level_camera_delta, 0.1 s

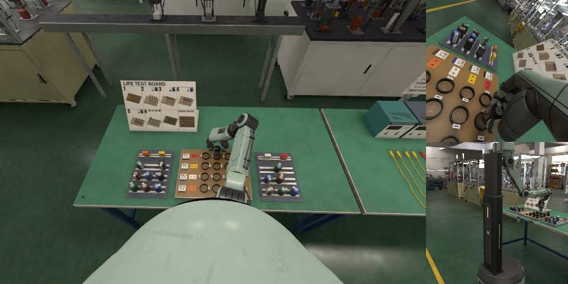R 23 826 531, 1 100 0, -95 1 32, 25, tips 20 33 148, 31 77 150, 7 77 149, -13 52 67. Base. Head 0 55. Camera 928, 0 82 57, 100 0 0

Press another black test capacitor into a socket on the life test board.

R500513500500500500486t502528491i498484495m500487495r500500500 B500500500
